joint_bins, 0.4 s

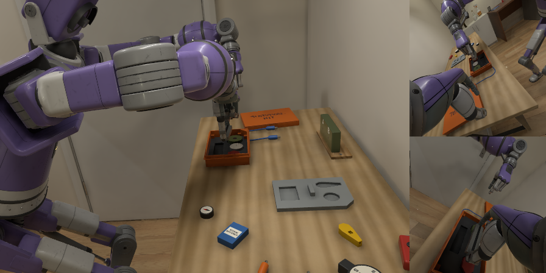R joints 141 47 -112 112 102 -40 -8, 496 -64 74, 0 0 -100, 38 92 0, 48, tips 15 5 125, 15 91 126, 6 45 63, -10 43 56. L joints 116 40 -71 64 114 -90 -74, 585 190 91, 0 0 -100, 15 99 0, 22, tips 16 -21 125, 15 -72 126, 7 -43 74, -10 -40 66. Torso joints 307. Base. Camera 307 -918 451, 14 90 -41, 97 -20 -11

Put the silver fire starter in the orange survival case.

128 124 120 137 128 137 119 86 128 128 128 128 128 128 128 128 128 128 128 128 130 128 129 129 128 127 129 57 128 128 128 128 128 128 128 128 128 128 128 128 124 128 128 128
